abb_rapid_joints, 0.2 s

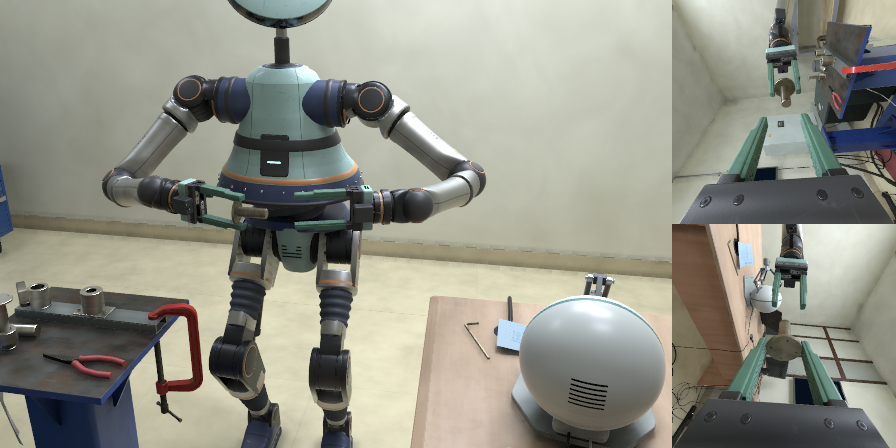R joints 39 32 -47 101 -73 27 -144, 499 35 997, 34 94 -1, 1 1 100, 48. L joints 25 55 -27 99 143 -47 8, 485 156 1002, 34 -94 0, 1 0 -100, 48. Torso joints 304. Camera 1580 447 1406, -92 -19 -36, -20 98 0
T_ROB_R: MoveAbsJ [39.1,31.9,-47.1,101.4,-72.8,27.4,-144.2], vmax, fine, tool0;
T_ROB_R: g_MoveTo 48.1;
T_ROB_L: MoveAbsJ [24.8,54.9,-27.4,99.5,143.2,-47.2,8.1], vmax, fine, tool0;
T_ROB_L: g_MoveTo 48.2;
Set_torso [304.4];

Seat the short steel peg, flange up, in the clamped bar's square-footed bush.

T_ROB_R: MoveAbsJ [42.2,40.2,-47.5,104.0,-73.9,31.3,-139.2], vmax, fine, tool0;
T_ROB_R: g_MoveTo 38.3;
T_ROB_L: MoveAbsJ [18.0,56.0,-18.6,98.8,143.5,-53.0,7.7], vmax, fine, tool0;
Set_torso [305.4];
